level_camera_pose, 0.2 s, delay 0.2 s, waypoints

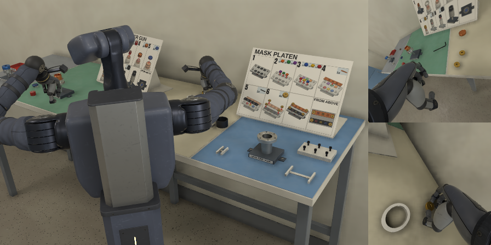R 62 786 1835, 0 100 0, 6 0 100, 10, tips 17 29 106, 18 63 108, 6 43 69, -10 40 62, -21 39 56. L -579 664 1564, 0 100 0, 0 0 -100, 26, tips 16 -18 107, 16 -76 108, 6 -43 74, -10 -40 66, -21 -39 59. Base. Camera 785, -2 45 89, 100 5 0
R515697709500600500506500600010t500500500i500500500m500500500r500500500l500500500 L355666641500600500500500400026t500500500i500500500m500500500r500500500l500500500 B500500500

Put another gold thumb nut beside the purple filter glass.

R515694709500600500506500600007t501501500i501496499m500501497r500500498l500501498 L355666641500600500500500400027t499500500
